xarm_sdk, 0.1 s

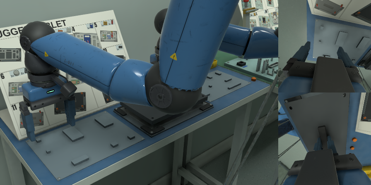R 425 -6 53, 0 0 -100, 100 -1 0, 21. L 457 349 67, 0 0 -100, -1 -100 0, 94. Base. Camera -173 591 487, 69 -57 -45, -64 -77 0
right.set_servo_cartesian([425.4, -6.0, 53.4, -179.8, 0.0, 89.6])
right.set_gripper_position(191)
left.set_servo_cartesian([456.9, 349.0, 66.8, -179.9, 0.0, -0.3])
left.set_gripper_position(850)
base.move(0.0, 0.0, 0.0)

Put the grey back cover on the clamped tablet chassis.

right.set_servo_cartesian([425.6, -6.0, 48.1, -179.8, 0.0, 89.6])
right.set_gripper_position(4)
left.set_servo_cartesian([456.8, 349.0, 67.1, -179.9, 0.1, -0.3])
